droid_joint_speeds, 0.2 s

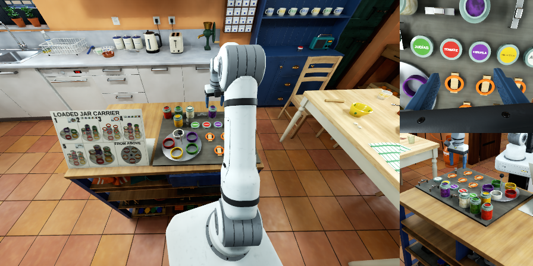R joints 15 34 83 0 64 -11, 639 -157 182, 0 0 -100, -8 -100 0, 76. Torso joints 555. Camera 0 127 686, 65 -20 -73, -29 -96 0

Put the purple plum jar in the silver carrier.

[0.03, 0.59, -0.82, 0.00, 0.26, 0.04, 0.31, 0.000]
